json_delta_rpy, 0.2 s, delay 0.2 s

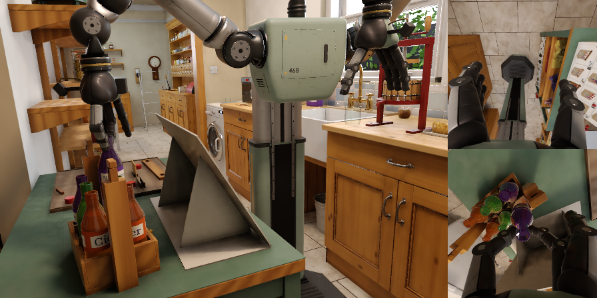R 391 -647 1090, -1 1 -100, -96 27 1, 16, tips 0 -17 144, 23 78 145, 0 17 146, -23 88 141. L 484 -42 1176, 0 0 -100, 0 -100 0, 126, tips 0 76 145, 23 -74 147, 0 -74 147, -23 -74 147. Base. Camera 1136 -601 1227, -93 27 -23, 29 96 -5

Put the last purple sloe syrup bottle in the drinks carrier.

{"right": {"position": {"x": 0.4, "y": 0.0, "z": -1.5}, "grip": 0.01}, "left": {"position": {"x": 0.2, "y": -0.3, "z": -0.1}}}
